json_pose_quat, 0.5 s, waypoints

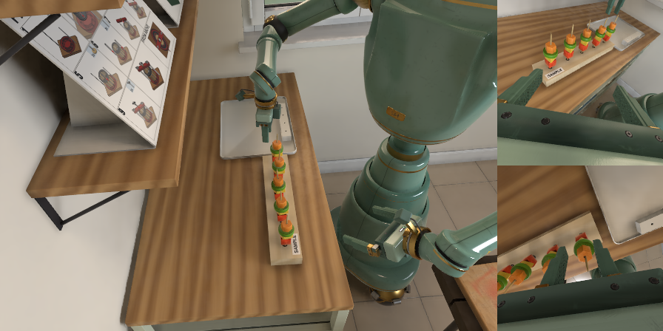R 404 -284 933, 0 0 -100, -77 -63 0, 40. L 487 162 972, 5 -89 -45, -100 -5 0, 110. Camera 986 400 1719, -41 -56 -72, -77 64 -6
{"right": {"position": [0.404, -0.284, 0.933], "rotation": [0.001, 0.904, -0.428, 0.001], "gripper": 0.040}, "left": {"position": [0.487, 0.162, 0.972], "rotation": [0.360, 0.618, -0.587, 0.380], "gripper": 0.110}}

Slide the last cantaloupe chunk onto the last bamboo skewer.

{"right": {"position": [0.391, -0.341, 0.972], "gripper": 0.101}, "left": {"position": [0.486, 0.162, 0.972]}}
